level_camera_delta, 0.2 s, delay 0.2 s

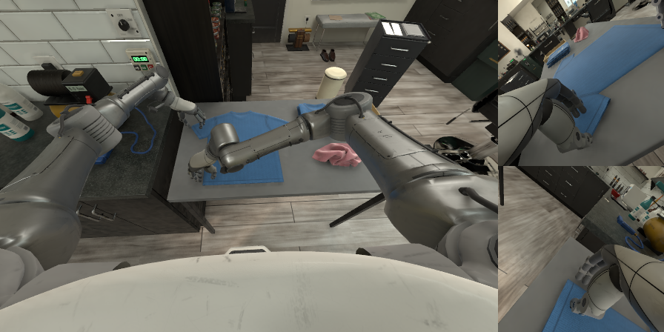R -173 587 319, 3 100 0, -100 3 -5, 35, tips 14 25 134, 25 76 135, 6 76 135, -11 77 131. L -266 585 609, 7 100 0, -100 7 -5, 38, tips 14 -24 134, 25 -78 136, 6 -78 135, -11 -79 131. Base. Camera 613, 0 84 54, 100 0 0

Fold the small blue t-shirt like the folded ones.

R499503500t499500500i500500500m500500500r500500500 L501503501500500500500t500500500i500500500m500500500r500500500
